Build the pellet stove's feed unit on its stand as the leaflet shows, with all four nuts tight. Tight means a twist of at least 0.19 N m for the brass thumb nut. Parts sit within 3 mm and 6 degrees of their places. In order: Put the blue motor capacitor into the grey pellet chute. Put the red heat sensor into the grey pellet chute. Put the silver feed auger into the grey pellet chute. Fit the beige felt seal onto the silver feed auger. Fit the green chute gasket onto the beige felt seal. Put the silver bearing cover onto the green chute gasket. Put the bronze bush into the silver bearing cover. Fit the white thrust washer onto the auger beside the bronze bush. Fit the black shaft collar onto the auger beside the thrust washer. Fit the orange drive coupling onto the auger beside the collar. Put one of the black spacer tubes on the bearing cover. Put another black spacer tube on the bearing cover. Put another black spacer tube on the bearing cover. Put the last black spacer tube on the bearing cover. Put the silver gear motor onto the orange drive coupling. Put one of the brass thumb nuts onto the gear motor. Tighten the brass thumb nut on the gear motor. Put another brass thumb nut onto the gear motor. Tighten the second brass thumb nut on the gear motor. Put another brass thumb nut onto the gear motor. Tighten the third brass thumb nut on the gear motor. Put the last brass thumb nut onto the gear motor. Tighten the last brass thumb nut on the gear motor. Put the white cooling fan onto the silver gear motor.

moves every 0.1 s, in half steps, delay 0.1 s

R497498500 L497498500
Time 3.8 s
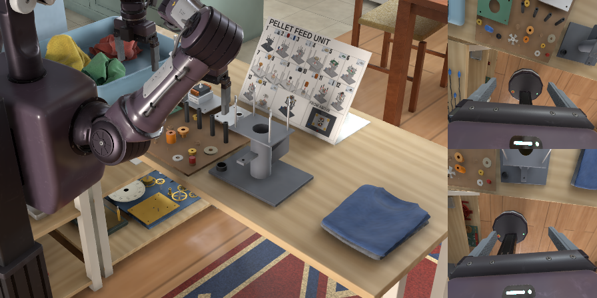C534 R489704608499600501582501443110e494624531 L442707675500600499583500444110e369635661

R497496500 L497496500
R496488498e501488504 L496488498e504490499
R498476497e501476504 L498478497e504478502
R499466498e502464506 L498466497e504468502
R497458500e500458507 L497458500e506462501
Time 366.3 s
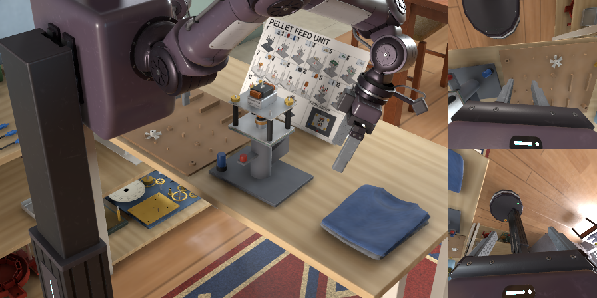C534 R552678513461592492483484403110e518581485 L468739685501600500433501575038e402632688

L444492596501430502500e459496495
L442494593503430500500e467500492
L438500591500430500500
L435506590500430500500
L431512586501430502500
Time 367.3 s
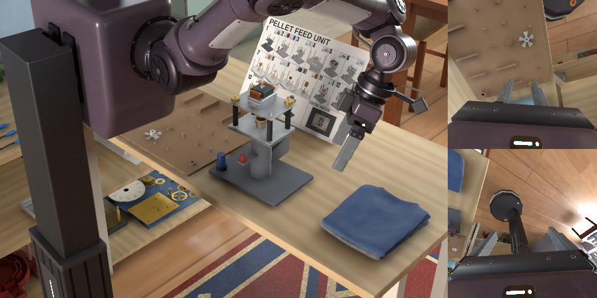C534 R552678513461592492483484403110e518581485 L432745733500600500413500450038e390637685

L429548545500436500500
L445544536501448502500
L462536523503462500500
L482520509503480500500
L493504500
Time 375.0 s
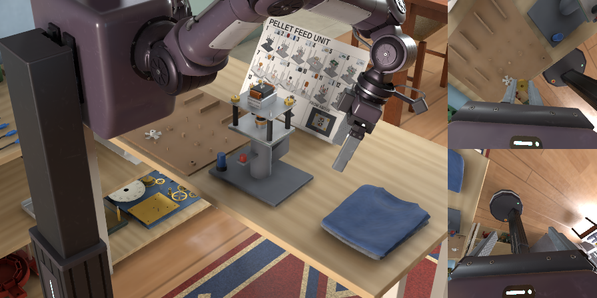C534 R552678513461592492483484403110e518580485 L473729685499600500502500400023e406636688

Re504500505 L573454431500480500500e590452501
L572454429498480501500e594444493
L571452431498482501500e593436484
L571454431499482498500e590436473
L569456429499480498500e591448465
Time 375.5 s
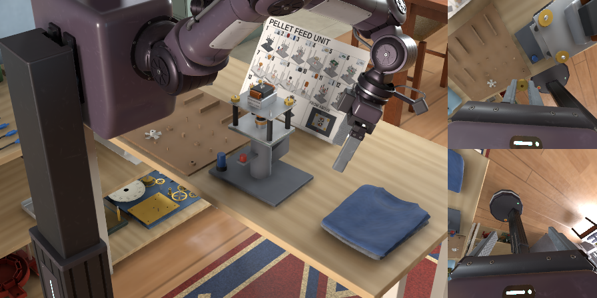C534 R552678513461592492483484403110e518581485 L494716666499600500520500402023e430620685

L571458428500480500500e587454460
R497498500 L571462428500480500500e587464453
L571468428500480500500e582480452
L571480428499480498500e579498452
L569494432499482498500e576508449
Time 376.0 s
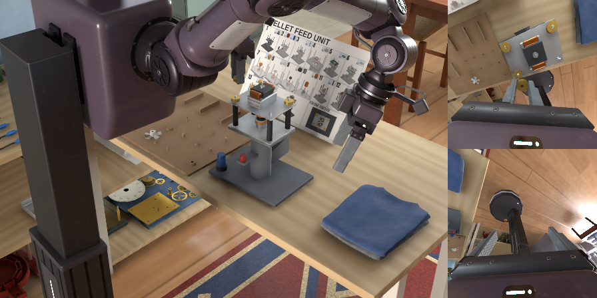C534 R552678513461592492483484403110e518580485 L514706646499600500538501408023e453612673

L560514443499484498500e567520453
L550530456500486497500e556528458
L536538468500488497500e547528463
L526538481499490498500
L514532489499494498500
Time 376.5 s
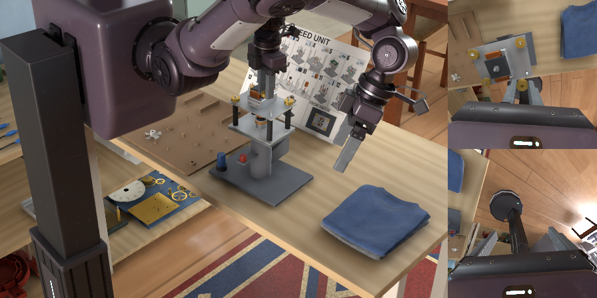C534 R552678513461592492483484403110e518580485 L529713633499600500551500414023e467618663

L506524495500496500500
L500512497
hold
hold
hold
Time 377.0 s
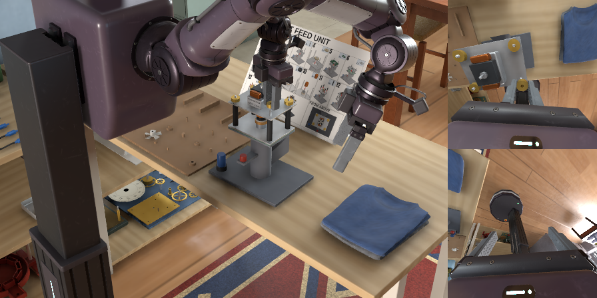C534 R552678513461592492483484403110e518580485 L531718632499600499553500415023e469621662

hold
hold
L497498502
L495498504
hold
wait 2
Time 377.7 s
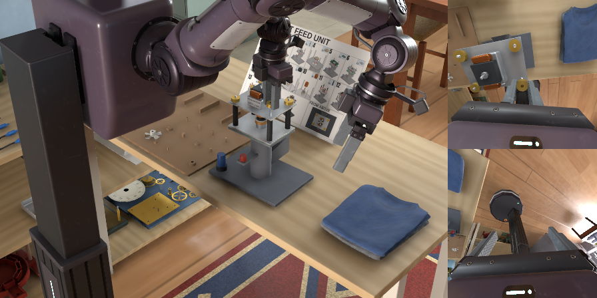C534 R552678513461592492483484403110e518580485 L531717632499600499553500415023e468621662

L496500501
hold
L496502501500498500500
L496506501
L497508500
L497508500
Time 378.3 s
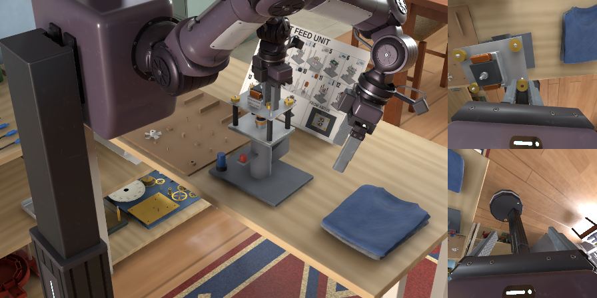C534 R552678513461592492483484403110e518580485 L531719632499600499554500416023e468622662

L496506501
L496506501
L494508499
L496510501
L497510500
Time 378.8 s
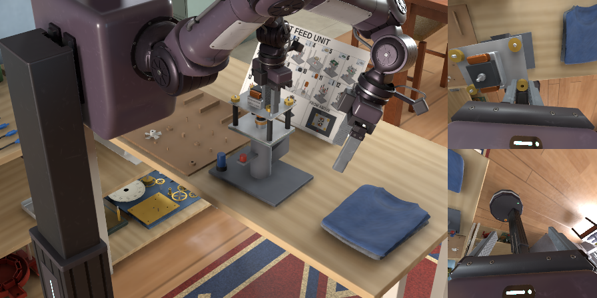C534 R552678513461592492483484403110e518580485 L531721632499600499554500416023e469623662

L497506500
L496506501
L496506501
L497504500
hold
